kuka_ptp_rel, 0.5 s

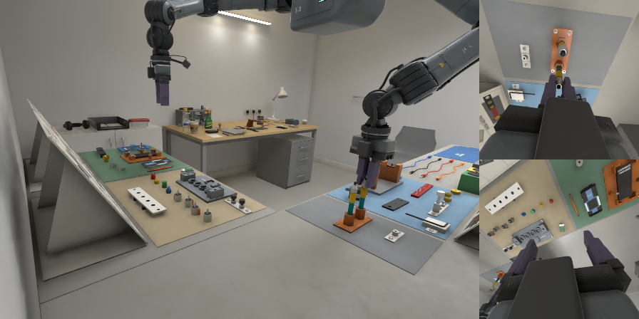R joints 83 19 -108 64 -69 3 137, 577 -160 286, 0 0 -100, 0 -100 0, 94. L joints -50 38 6 115 -46 -50 76, 121 369 117, 0 0 -100, 19 -98 0, 16. Torso joints 729. Base. Camera 719 844 360, -40 -87 -28, -91 40 4

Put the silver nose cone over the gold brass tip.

L: PTP_REL {A1 3.54, A2 17.30, A3 -15.07, A4 0.59, A5 8.53, A6 5.02, A7 -47.68}
L: GRIP(0.0)
